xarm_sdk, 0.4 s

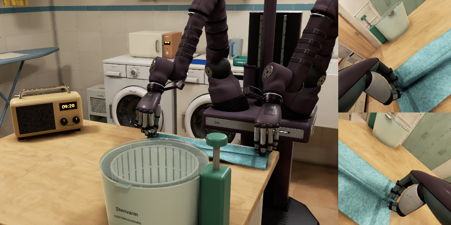R 496 -290 32, 0 0 -100, 100 3 0, 1, tips 15 33 141, 22 48 142, 4 48 141, -12 43 136, -27 45 121. L 484 102 33, 0 0 -100, -100 -2 0, 2, tips 15 -31 140, 21 -47 141, 4 -49 141, -12 -42 136, -28 -45 121. Camera 1571 318 508, -85 -43 -31, -44 90 -2
right.set_servo_cartesian([496.2, -290.0, 32.5, 179.9, -0.1, 91.8])
right.set_gripper_position(5)
right.move_thumb(14.7, 32.6, 140.6)
right.move_index(21.9, 48.2, 142.0)
right.move_middle(4.5, 48.2, 141.4)
right.move_ring(-12.3, 42.5, 136.0)
right.move_little(-27.4, 44.7, 121.0)
left.set_servo_cartesian([484.3, 102.4, 32.6, -179.8, 0.1, -88.6])
left.set_gripper_position(17)
left.move_thumb(14.8, -30.9, 140.3)
left.move_index(20.8, -47.4, 141.4)
left.move_middle(3.6, -48.8, 141.3)
left.move_ring(-12.3, -42.1, 136.1)
left.move_little(-27.6, -44.6, 120.9)

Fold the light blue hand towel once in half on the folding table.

right.set_servo_cartesian([492.3, -291.6, 30.7, 180.2, 0.0, 91.7])
right.set_gripper_position(0)
right.move_thumb(16.1, 48.9, 135.7)
right.move_index(19.5, 37.7, 137.4)
right.move_middle(4.2, 42.8, 138.8)
right.move_ring(-12.3, 42.4, 136.1)
left.set_servo_cartesian([480.4, 102.2, 30.2, -180.0, 0.1, -88.5])
left.set_gripper_position(0)
left.move_thumb(16.2, -48.0, 134.8)
left.move_index(19.5, -37.7, 136.7)
left.move_middle(4.3, -43.1, 138.2)
left.move_ring(-12.3, -42.6, 136.0)
left.move_little(-27.6, -44.5, 121.0)
